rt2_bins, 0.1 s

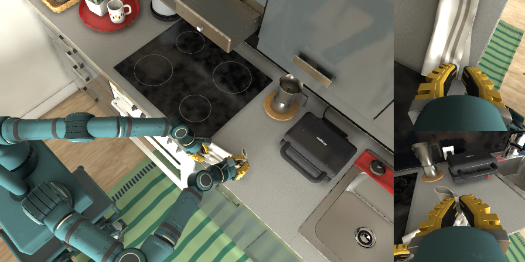R 642 -532 1048, 91 -25 -34, -23 -97 9, 1. L 605 -368 919, 22 -48 -85, -95 -31 -7, 12. Camera 170 -710 2226, 34 30 -89, 71 -71 3

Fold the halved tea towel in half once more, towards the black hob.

0 128 128 128 128 128 128 248 128 128 128 128 128 128 225
